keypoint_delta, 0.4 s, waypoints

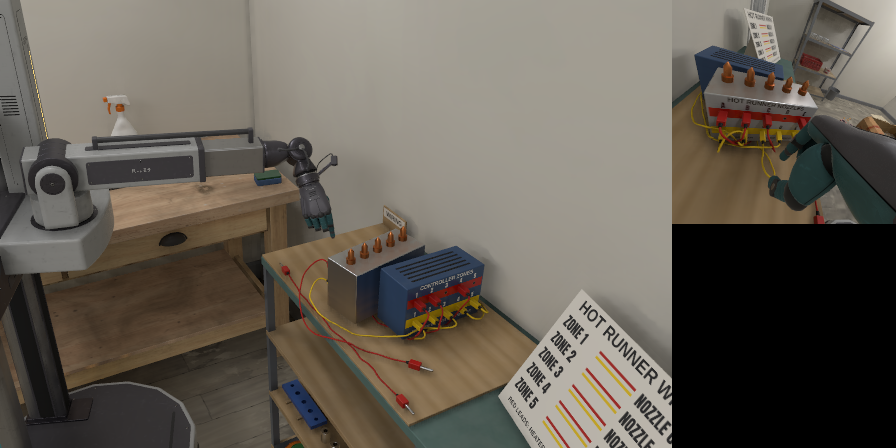R -2 893 1590, 30 95 8, 16 3 -99, 10, tips 15 27 122, 15 68 123, 6 36 87, -8 31 78, -18 33 70. Base. Camera 1884, 1 48 88, 100 -1 0

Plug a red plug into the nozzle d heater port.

R483511498480499528509497529t500500500i500500500m500500499r500500499l500500501 B500500500
